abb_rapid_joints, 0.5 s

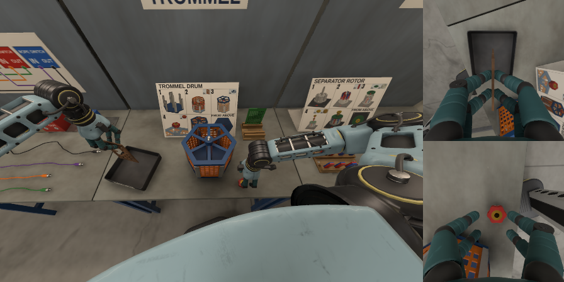R joints 58 73 -103 133 51 -67 -91, 274 -242 76, 0 0 -100, -94 33 0, 45, tips 19 -31 131, 19 31 131, -19 31 131, -19 -31 131. L joints 84 48 -87 90 -94 88 8, 520 239 241, 0 0 -100, 83 -56 0, 0, tips 19 6 131, 19 -8 130, -19 -8 130, -19 6 130. Torso joints 826. Base. Camera 121 -23 694, 52 -18 -83, -33 -94 0
T_ROB_R: MoveAbsJ [57.8,72.8,-102.8,133.3,50.7,-67.3,-90.9], vmax, fine, tool0;
T_ROB_R: g_MoveTo 45.3;
T_ROB_R: Set_thumb [18.9,-30.8,130.9];
T_ROB_R: Set_index [18.6,30.7,131.0];
T_ROB_R: Set_middle [-18.6,31.1,130.8];
T_ROB_R: Set_ring [-18.6,-30.8,131.1];
T_ROB_L: MoveAbsJ [83.8,48.2,-87.1,90.2,-94.2,88.2,7.9], vmax, fine, tool0;
T_ROB_L: g_MoveTo 0.0;
T_ROB_L: Set_thumb [18.6,6.0,131.0];
T_ROB_L: Set_index [18.6,-8.1,130.4];
T_ROB_L: Set_middle [-18.6,-8.0,130.3];
T_ROB_L: Set_ring [-18.6,6.2,130.2];
Set_torso [826.3];
Set_base [0.0,0.0,0.0];

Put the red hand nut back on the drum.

T_ROB_R: MoveAbsJ [55.8,70.5,-103.8,131.3,48.2,-65.5,-90.6], vmax, fine, tool0;
T_ROB_R: g_MoveTo 45.2;
T_ROB_R: Set_thumb [18.9,-30.9,131.2];
T_ROB_R: Set_index [18.6,30.8,131.2];
T_ROB_R: Set_middle [-18.6,31.0,130.8];
T_ROB_R: Set_ring [-18.6,-31.0,131.2];
T_ROB_L: Set_thumb [18.6,-7.9,124.2];
T_ROB_L: Set_index [18.6,16.5,115.6];
T_ROB_L: Set_middle [-18.6,14.1,118.2];
T_ROB_L: Set_ring [-18.6,-15.7,117.2];
Set_base [0.1,0.0,0.0];
